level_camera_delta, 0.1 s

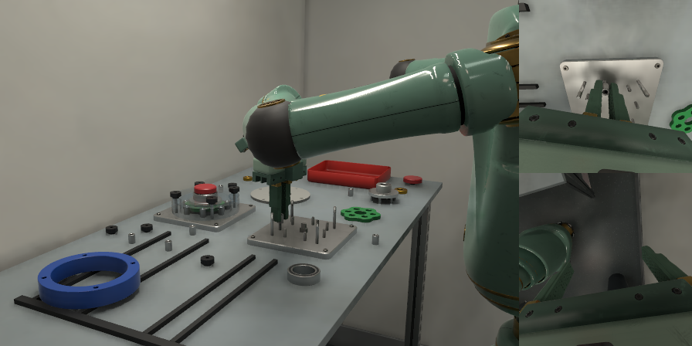R 648 256 1422, 0 100 0, 46 0 89, 110. L 40 330 1016, 0 100 0, 67 0 74, 12. Base. Camera 1195, 0 24 97, 100 0 0

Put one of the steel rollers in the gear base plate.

R500500500 L500503500500500500488 B500500500
